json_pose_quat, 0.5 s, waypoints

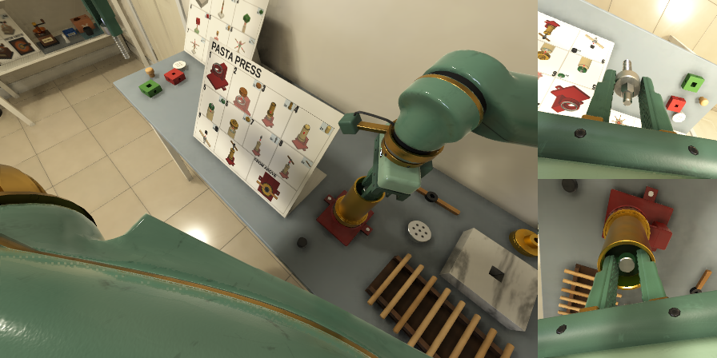R 384 -67 188, 0 0 -100, 99 14 0, 23. L 422 507 348, 0 0 -100, 18 98 0, 27. Base. Camera 131 28 549, 46 21 -86, 42 -91 0
{"right": {"position": [0.384, -0.067, 0.188], "rotation": [0.001, -0.656, -0.755, -0.001], "gripper": 0.023}, "left": {"position": [0.422, 0.507, 0.348], "rotation": [0.001, 0.090, 0.996, 0.000], "gripper": 0.027}, "base": [0.000, 0.000, 0.000]}

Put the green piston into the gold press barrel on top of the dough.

{"right": {"position": [0.385, -0.070, 0.213], "rotation": [0.001, -0.656, -0.755, -0.002], "gripper": 0.022}, "left": {"position": [0.422, 0.507, 0.349], "gripper": 0.000}}
